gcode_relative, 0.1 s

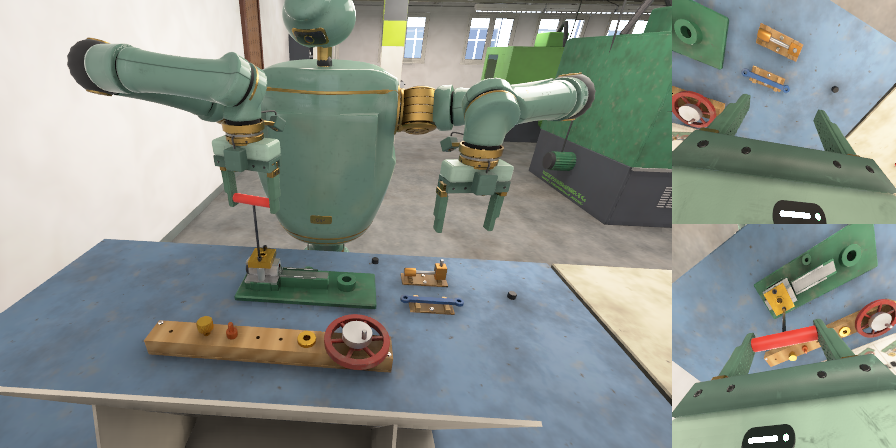R 392 -102 216, -2 1 -100, 26 96 1, 79. L 385 299 188, 0 0 -100, -17 99 0, 90. Base. Camera 953 88 473, -88 -5 -46, -7 100 2

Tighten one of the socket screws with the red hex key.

T1 G91 G1 X0.4 Y0.1 Z-0.7 A0.1 B0.0 C11.7 S70.0
